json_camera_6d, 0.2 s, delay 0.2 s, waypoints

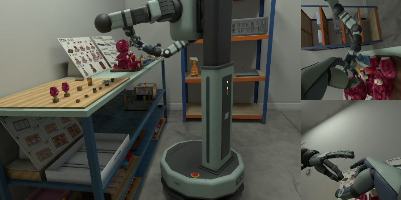R -104 -385 1556, -57 30 -77, -66 -72 20, 44, tips 13 1 104, 13 78 105, 5 36 62, -9 34 55. L -130 -383 1520, -37 54 75, -66 42 -63, 51, tips 17 -27 105, 18 -56 106, 4 -127 87, -15 -120 83. Base. Camera 1026, -7 -96 -28
{"right": {"position": [-0.104, -0.385, 1.556], "rotation": [0.492, -0.621, -0.610, -0.661, -0.722, 0.203], "gripper": 0.044, "thumb": [0.013, 0.001, 0.104], "index": [0.013, 0.078, 0.105], "middle": [0.005, 0.036, 0.062], "ring": [-0.009, 0.034, 0.055]}, "left": {"position": [-0.130, -0.383, 1.520], "rotation": [0.658, 0.725, -0.201, -0.656, 0.422, -0.625], "gripper": 0.051, "thumb": [0.017, -0.027, 0.105], "index": [0.018, -0.056, 0.106], "middle": [0.004, -0.127, 0.087], "ring": [-0.015, -0.120, 0.083]}, "base": [0.000, 0.000, 0.000]}

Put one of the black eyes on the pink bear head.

{"right": {"position": [-0.110, -0.385, 1.549], "rotation": [0.492, -0.621, -0.610, -0.661, -0.723, 0.203], "gripper": 0.022, "thumb": [0.013, 0.016, 0.104], "index": [0.013, 0.061, 0.105], "middle": [0.005, 0.036, 0.061], "ring": [-0.009, 0.034, 0.055]}, "left": {"position": [-0.130, -0.382, 1.520], "rotation": [0.662, 0.725, -0.193, -0.648, 0.422, -0.634], "gripper": 0.048, "thumb": [0.017, -0.030, 0.104], "index": [0.018, -0.053, 0.105], "middle": [0.004, -0.127, 0.087], "ring": [-0.015, -0.119, 0.084]}, "base": [0.000, 0.000, 0.000]}
